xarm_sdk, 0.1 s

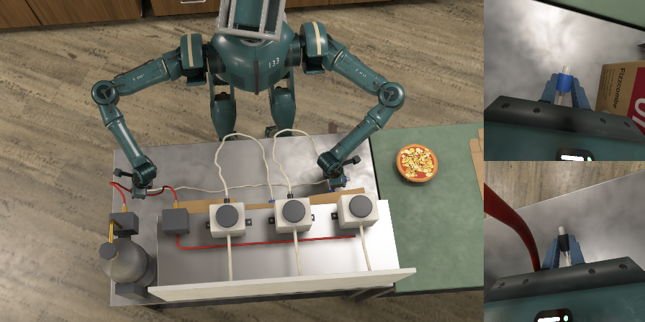R 420 -488 19, -2 -38 -93, -100 6 0, 18. L 457 290 19, 2 37 -93, 100 -5 0, 26. Base. Camera 1005 -98 1804, -35 1 -94, 10 100 -2
right.set_servo_cartesian([419.8, -488.0, 18.7, 180.0, -22.1, -93.6])
right.set_gripper_position(142)
left.set_servo_cartesian([457.4, 289.9, 18.8, 179.8, -21.9, 87.4])
left.set_gripper_position(204)
base.move(0.0, 0.0, 0.0)

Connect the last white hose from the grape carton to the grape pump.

right.set_servo_cartesian([399.9, -479.3, 30.7, 180.3, -21.7, -92.7])
right.set_gripper_position(3)
left.set_servo_cartesian([435.9, 300.0, 27.9, 179.4, -21.6, 85.6])
left.set_gripper_position(8)
